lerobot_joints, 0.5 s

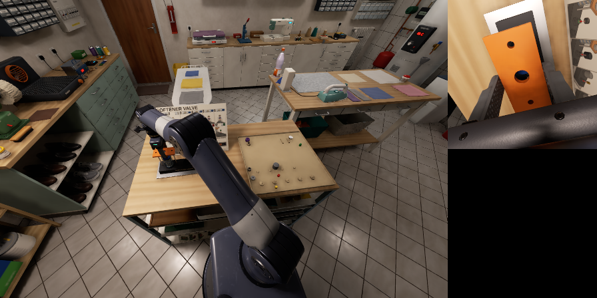R joints -37 61 41 0 78 -54, 561 377 165, -1 0 -100, 100 1 -1, 52. Torso joints 591. Base. Head -8 49. Camera 19 144 754, 65 -10 -75, -15 -99 0
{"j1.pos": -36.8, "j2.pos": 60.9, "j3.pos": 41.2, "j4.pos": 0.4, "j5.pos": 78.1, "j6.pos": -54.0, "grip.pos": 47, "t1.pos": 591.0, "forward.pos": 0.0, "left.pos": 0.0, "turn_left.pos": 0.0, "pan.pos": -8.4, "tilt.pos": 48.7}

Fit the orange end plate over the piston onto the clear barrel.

{"j1.pos": -36.7, "j2.pos": 61.6, "j3.pos": 41.1, "j4.pos": 0.4, "j5.pos": 77.6, "j6.pos": -53.6, "grip.pos": 39, "t1.pos": 591.0, "forward.pos": 0.1, "left.pos": 0.0, "turn_left.pos": 0.0, "pan.pos": -8.5, "tilt.pos": 48.7}
